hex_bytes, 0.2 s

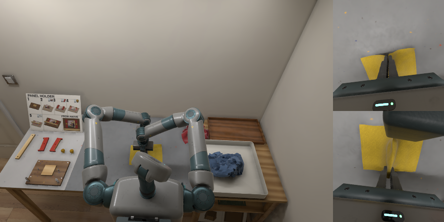R -133 1297 845, 0 100 -1, 100 0 -4, 12. L -127 1299 975, 0 100 0, 100 0 -4, 3. Base. Camera 1349, 1 70 71, 100 -2 0

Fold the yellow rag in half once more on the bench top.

800800800800800800F218028007F3800800800FFF800800800
